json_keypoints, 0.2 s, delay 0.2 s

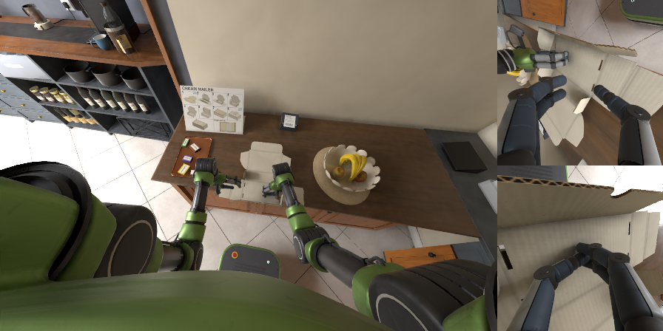R 466 -22 16, -18 48 -86, 0 87 49, 0, tips 0 6 139, 12 3 144, -12 6 144. L 447 150 113, 14 -69 -71, -13 70 -70, 40, tips 0 29 146, 12 -28 146, -12 -28 146. Base. Camera 99 14 939, 50 9 -86, 18 -98 0
{"right": {"points": [487.7, -80.5, 118.5, 466.1, -31.1, 10.8, 466.1, -13.7, 20.7], "thumb": [0.0, 5.5, 139.5], "index": [11.5, 2.6, 144.2], "middle": [-11.5, 5.7, 144.3]}, "left": {"points": [430.5, 232.5, 198.0, 442.9, 170.6, 91.6, 450.8, 128.6, 133.9], "thumb": [0.0, 29.2, 145.5], "index": [11.5, -27.9, 146.3], "middle": [-11.5, -28.3, 146.4]}, "base": [0.0, 0.0, 0.000]}

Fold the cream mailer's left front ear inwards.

{"right": {"points": [484.7, -81.2, 111.9, 461.3, -32.9, 4.1, 461.4, -15.4, 13.8], "thumb": [0.0, 23.0, 126.6], "index": [11.5, -17.0, 133.0], "middle": [-11.5, -16.8, 132.8]}, "left": {"points": [350.3, 227.8, 175.7, 355.6, 164.9, 69.3, 359.6, 122.4, 111.7], "thumb": [0.0, 29.3, 145.5], "index": [11.5, -28.1, 146.0], "middle": [-11.5, -28.4, 146.3]}}
